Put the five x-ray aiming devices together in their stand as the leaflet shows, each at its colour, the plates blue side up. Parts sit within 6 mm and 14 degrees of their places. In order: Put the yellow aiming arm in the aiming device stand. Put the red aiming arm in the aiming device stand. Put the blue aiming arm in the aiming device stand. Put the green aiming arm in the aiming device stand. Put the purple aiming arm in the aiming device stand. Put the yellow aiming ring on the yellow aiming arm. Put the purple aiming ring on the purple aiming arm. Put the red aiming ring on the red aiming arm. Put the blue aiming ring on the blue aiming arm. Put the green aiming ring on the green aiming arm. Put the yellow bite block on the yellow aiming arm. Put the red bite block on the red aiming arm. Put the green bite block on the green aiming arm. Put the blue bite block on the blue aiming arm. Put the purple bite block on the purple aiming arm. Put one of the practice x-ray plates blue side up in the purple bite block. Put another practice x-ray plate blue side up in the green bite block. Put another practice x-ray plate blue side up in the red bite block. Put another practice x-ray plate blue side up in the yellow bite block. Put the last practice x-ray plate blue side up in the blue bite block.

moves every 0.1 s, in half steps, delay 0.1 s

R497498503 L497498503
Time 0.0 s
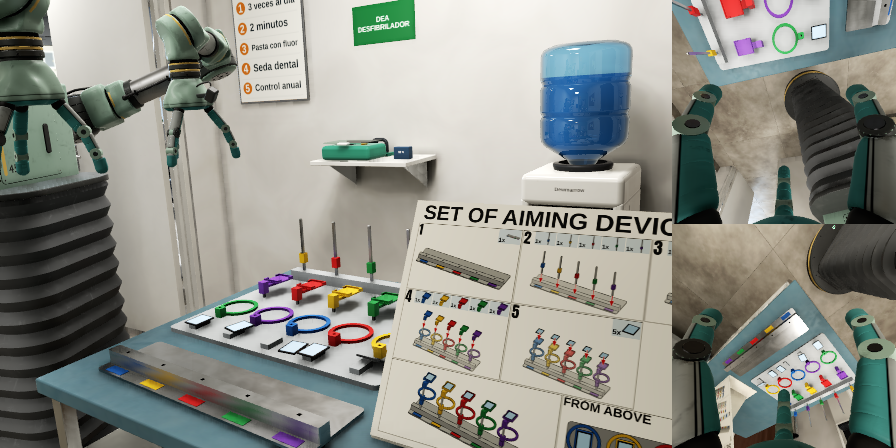C512 R395518457500600500527500596142t500418647i571541647m429541647e338479421 L427524545500600500473500404142t500582647i571459647m429459647e425473615

B502502502
B508507506
R501496504 L501498504 B516514512
B525521519
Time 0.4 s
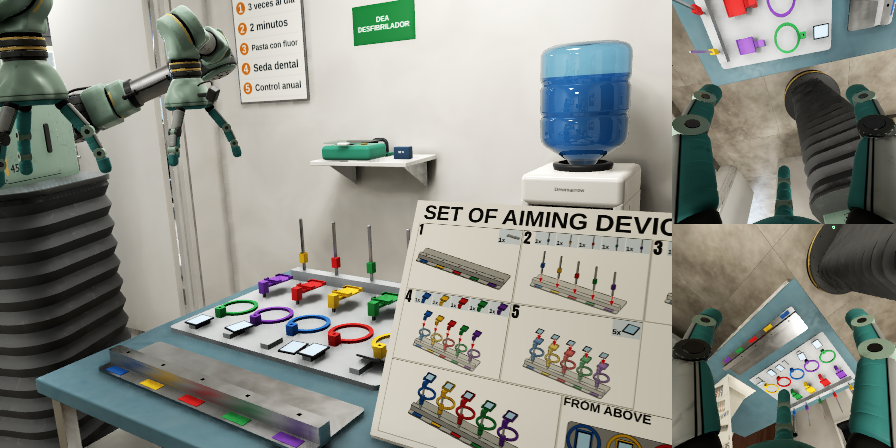C512 R397518458500600501526499597142t500418647i571541647m429541647e340479422 L428524547500600501474501403142t500582647i571459647m429459647e426473617

B532527525
B538533530
B543538535
B547542538
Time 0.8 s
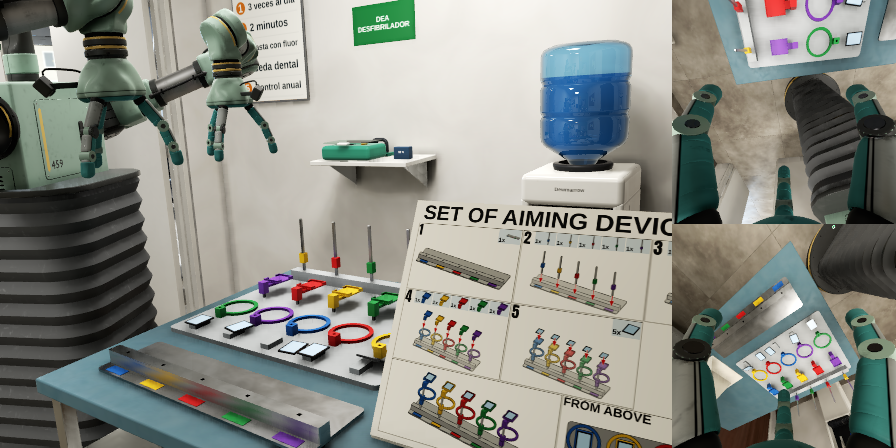C512 R427519476500600500517500599142t500418647i571541647m429541647e374479436 L450525567500600500483500401142t500582647i571459647m429459647e441473637

B550544540
B551546540
B550546540
B549544539
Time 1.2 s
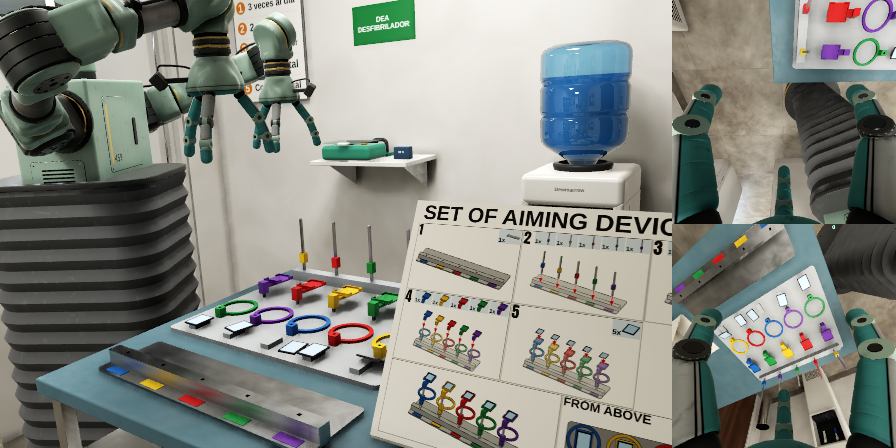C512 R456518499500600500507500600142t500418647i571541647m429541647e402479450 L470524592500600500493500400142t500582647i571459647m429459647e452473657

B546541538
B542537534
B537532529
B531526524
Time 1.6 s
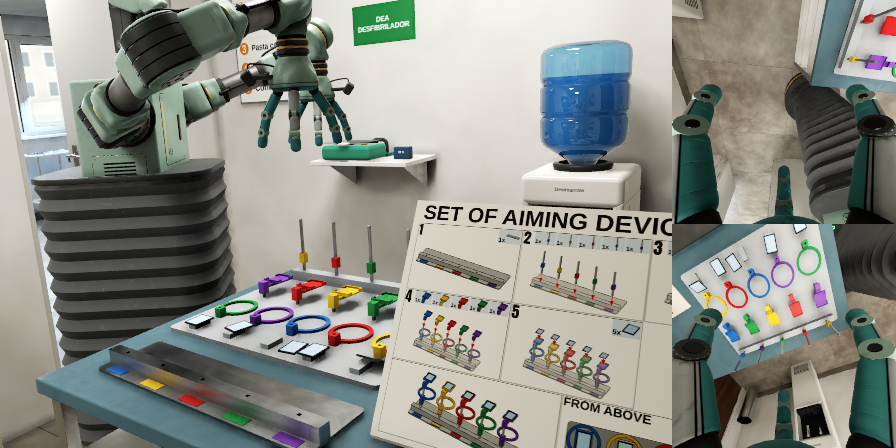C512 R484518526500600500497500600142t500418647i571541647m429541647e436479472 L488524620500600500503500400142t500582647i571459647m429459647e464473683

B523520519
B515513512
B507506505
hold
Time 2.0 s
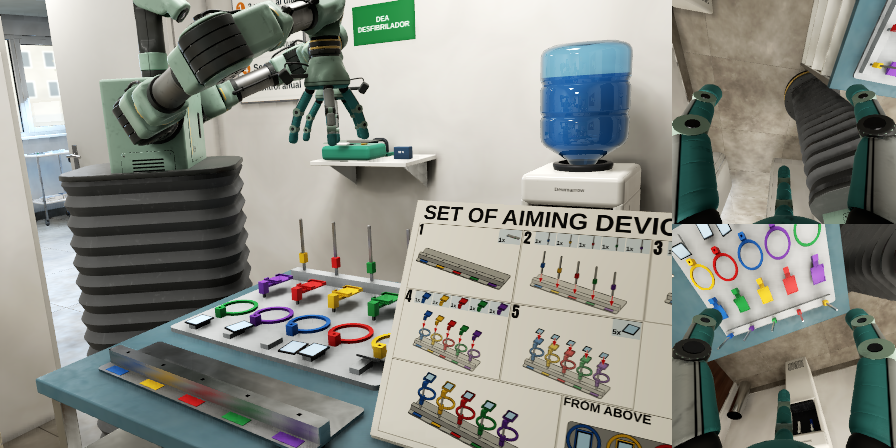C512 R496518540500600500492500600142t500418647i571541647m429541647e453479485 L496524634500600500508500400142t500582647i571459647m429459647e469473697

hold
hold
hold
hold
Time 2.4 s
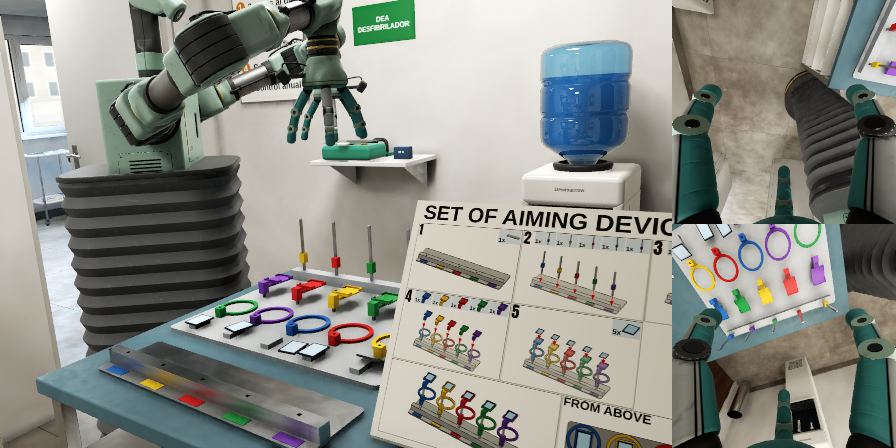C512 R495518538500600500492500600142t500418647i571541647m429541647e454479485 L494524632500600500508500400142t500582647i571459647m429459647e469473698

hold
hold
hold
hold
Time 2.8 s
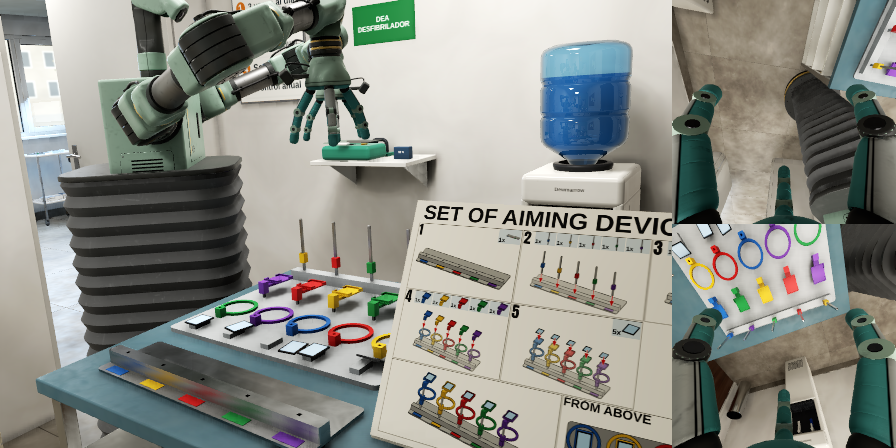C512 R496518539500600500492500600142t500418647i571541647m429541647e454479486 L496524633500600500508500400142t500582647i571459647m429459647e469473698

hold
hold
hold
R490512514500490500500t500507500i494496500m506496500
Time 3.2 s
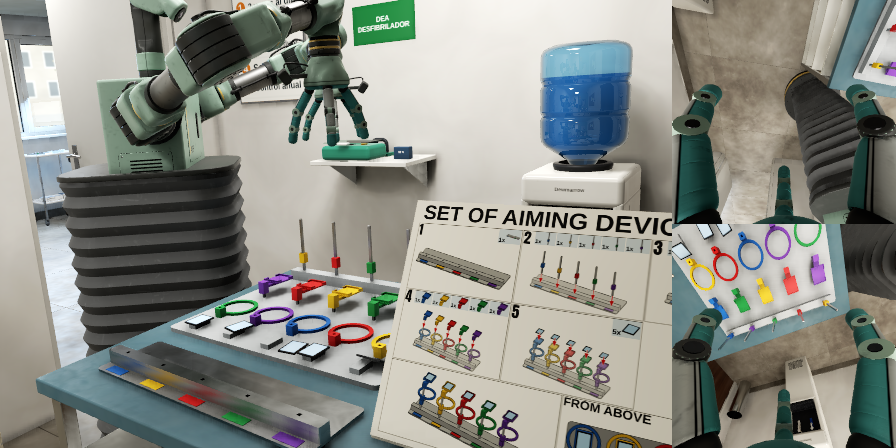C512 R496518538500600500492500600142t500418647i571541647m429541647e454479485 L495524632500600500508500400142t500582647i571459647m429459647e469473698

R482528522502480499500t500512500i490494500m510494500
R473546534504470499500t500511500i490495500m510495500
R469554540504466499500t500509499i491495499m509495499
R468560544504462499500t500506500i491495500m509495500
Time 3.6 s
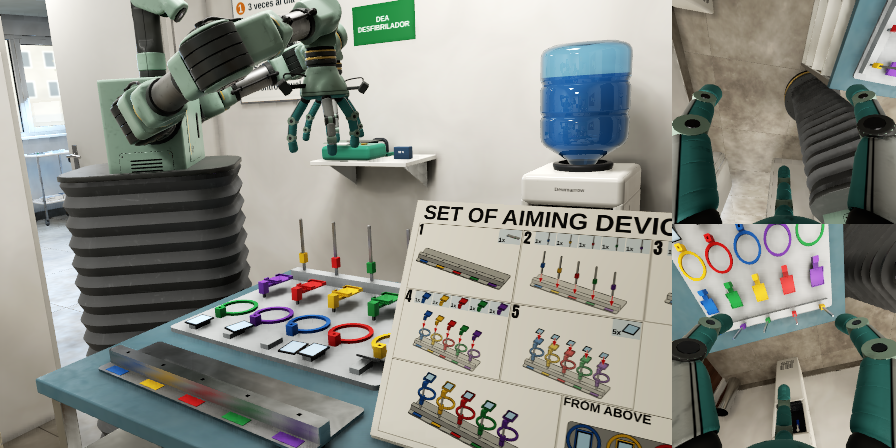C512 R493524542500600502480498598123t500430647i560535647m440535647e455482485 L495524633500600500508500400142t500582647i571459647m429459647e469473698

R468560546507460498500t500505500i491494500m509494500
R468562546507460498500t500505500i490494500m510494500
R468560546507460498500t500507500i490494500m510494500
R467560543504460499500t500508500i490494500m510494500
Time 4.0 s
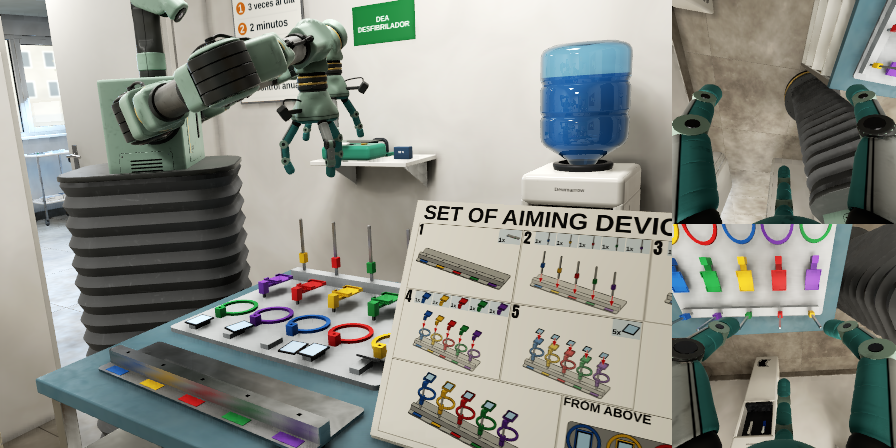C512 R488535550501600505457496590100t500438647i548528647m452528647e457488485 L495524633500600500508500400142t500582647i571459647m429459647e469473698

R467560543506460500500t500508500i490494500m510494500
R468562546506462500500t500508500i490494500m510494500
R468562546507462498500t500508500i489494500m511494500
R468560546505460497500t500508500i489494500m511494500
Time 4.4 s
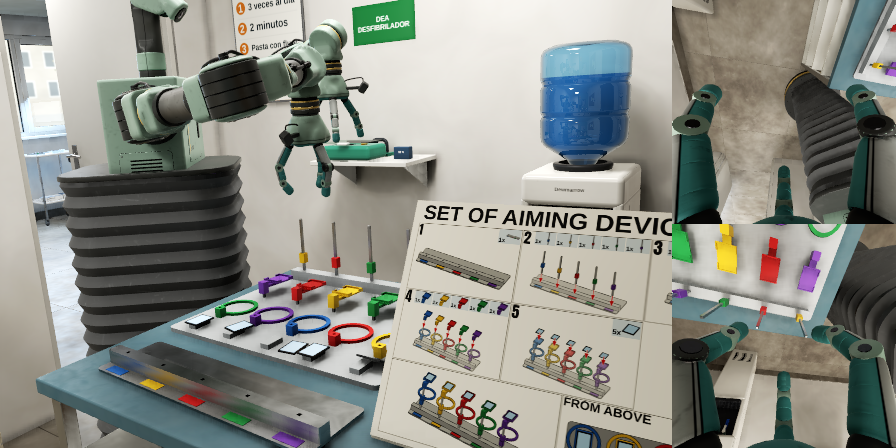C512 R483546558500600508437493577074t500448647i536521647m463521647e460494487 L495524633500600500508500400142t500582647i571459647m429459647e469473698

R469558542505462497500t500511500i489494500m511494500
R472550536504468499500t500512500i490494500m510494500
R478538530504476499500t500512500i495497500m505497500
R487520519502484499500t500512500i496498500m504498500
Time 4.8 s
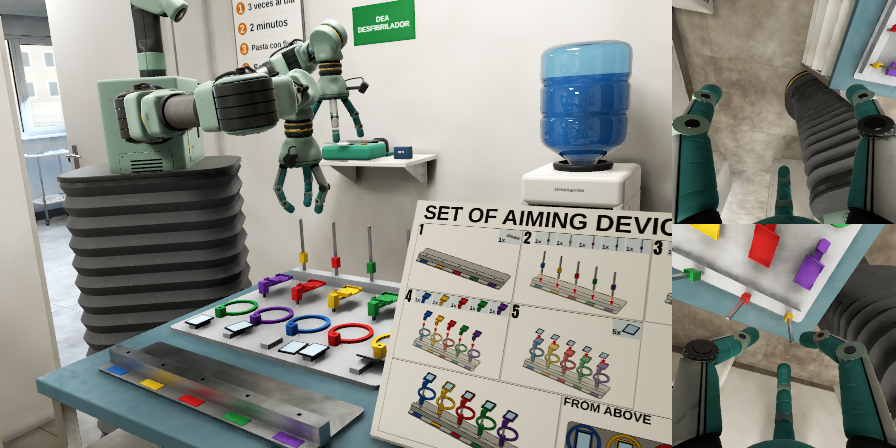C512 R478557565499599511421492561044t500463647i523513647m477513647e464501490 L495524633500600500508500400142t500582647i571459647m429459647e469473698

Rt500512500
R497500503t500508497i487493495m513493495
Rt500503500i499499500m501499500
Rt500501500
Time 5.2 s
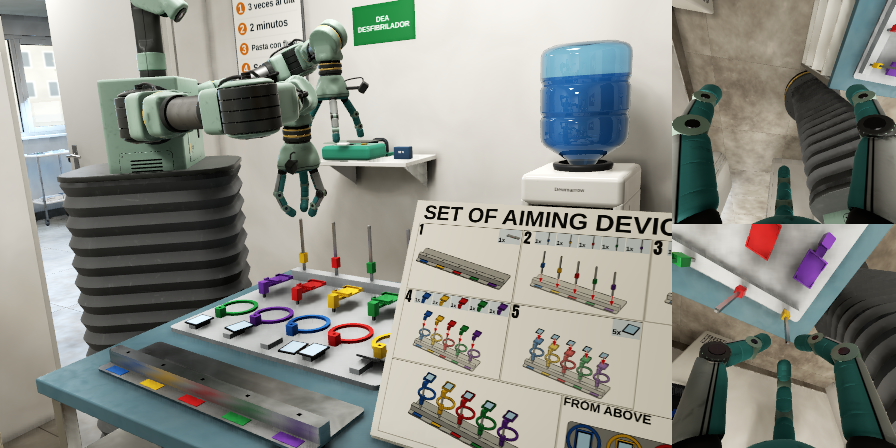C512 R477559566499599511419492558026t500475645i516510645m483510645e465502491 L495524633500600500508500400142t500582647i571459647m429459647e469473698

Rt500501501i505503502m495503502
hold
R497496503
R495494503
hold
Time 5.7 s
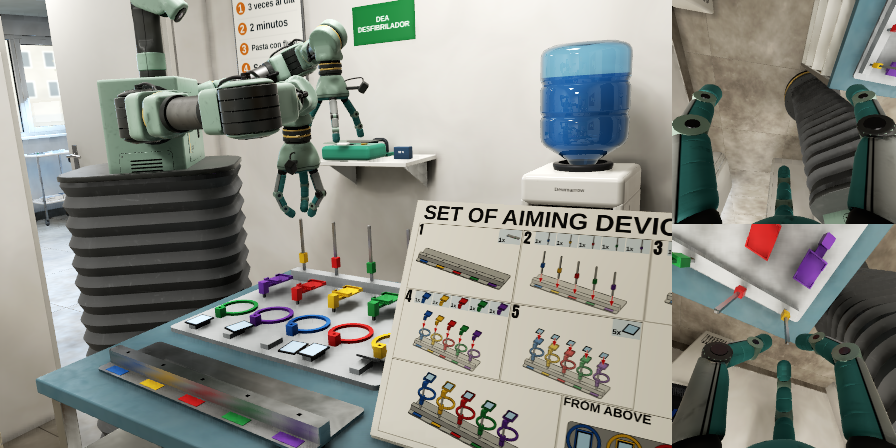C512 R477559566499599511419492558032t500476646i521512647m479512647e465502491 L495524633500600500508500400142t500582647i571459647m429459647e469473698

hold
hold
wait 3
R495518505500502500500i498499499m502499499
R492542506t500504499i494496498m506496498
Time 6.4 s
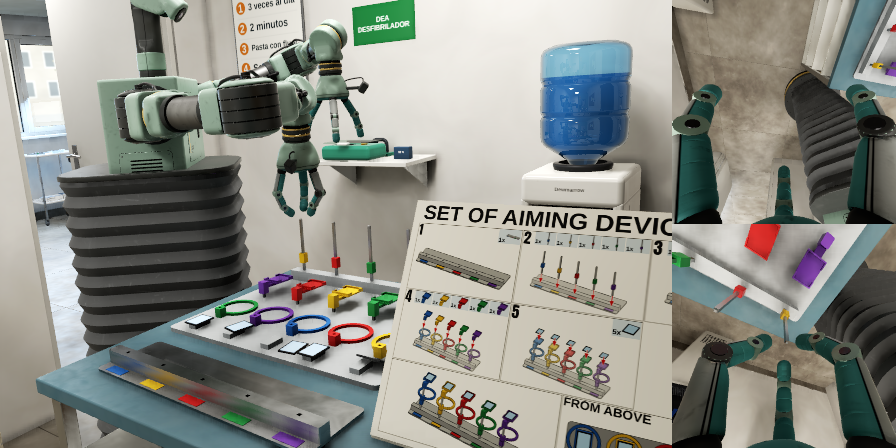C512 R477558566499599511419492558032t500476646i521512647m479512647e465502491 L495524633500600500508500400142t500582647i571459647m429459647e469473698

R490574506t500503500i497498500m503498500
R493594502500502500500t500501500i498499500m502499500e501550504
R496598501t500504499i495497498m505497498
R498586501t500501500i499499500m501499500
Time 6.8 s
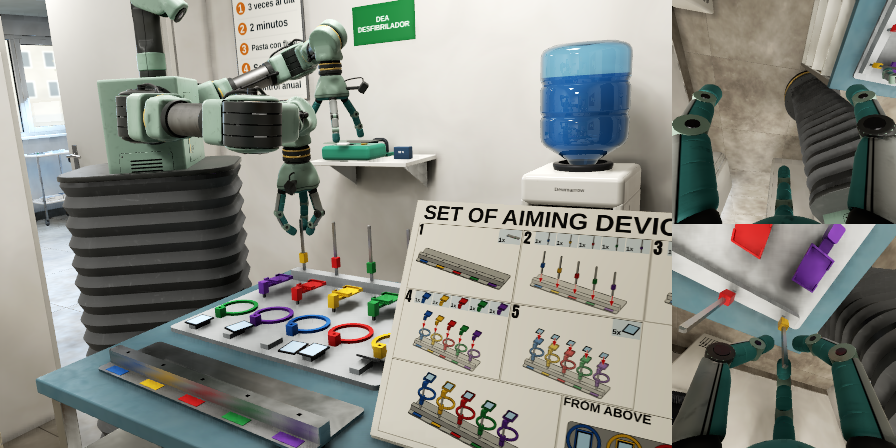C512 R476574567498599511420492559023t500479646i516509646m484509646e465510491 L495524633500600500508500400142t500582647i571459647m429459647e469473698

R498564501500500500500t500503499i496498498m504498498
R498546501t500499501i503502502m497502502
R498526501
hold
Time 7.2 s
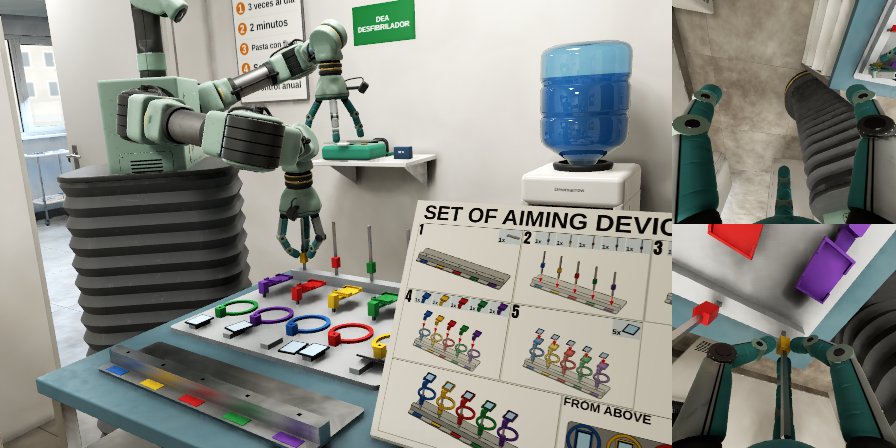C512 R476583567498599512420492559021t500480646i515509646m485509646e465515492 L495524633500600500508500400142t500582647i571459647m429459647e469473698

hold
Rt500504500i496498500m504498500
Rt500505500i495497500m505497500
Rt500505500
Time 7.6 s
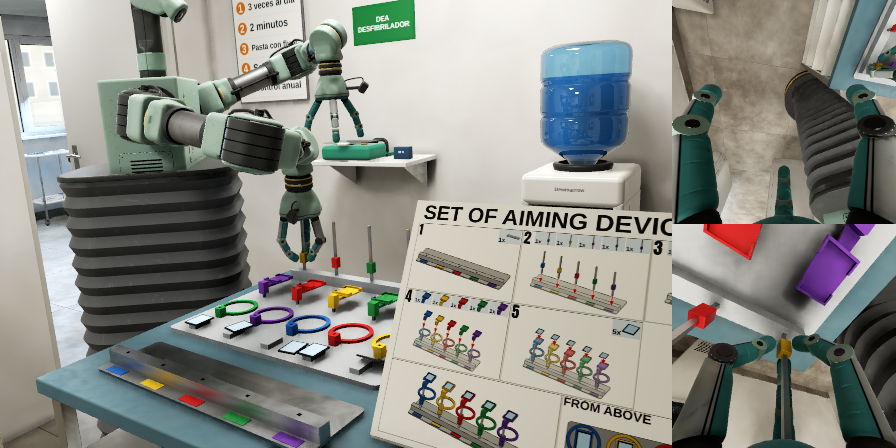C512 R476584567498599512420492559020t500482646i516509647m484509647e465516492 L495524633500600500508500400142t500582647i571459647m429459647e469473698

Rt500502499i497498498m503498498
Rt500504498i493496496m507496496
Rt500507497i489494494m510494494
Rt500507497m510495495
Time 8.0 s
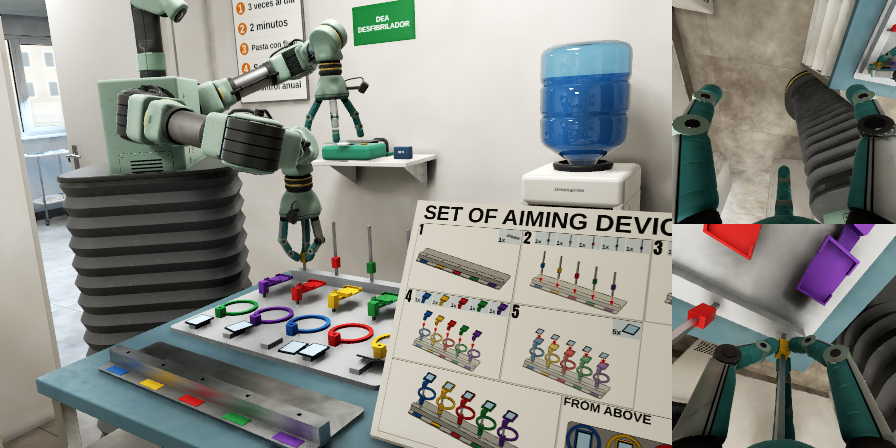C512 R476584567498599512420492559013t500485646i513507646m487507646e465516492 L495524633500600500508500400142t500582647i571459647m429459647e469473698

hold
hold
hold
hold
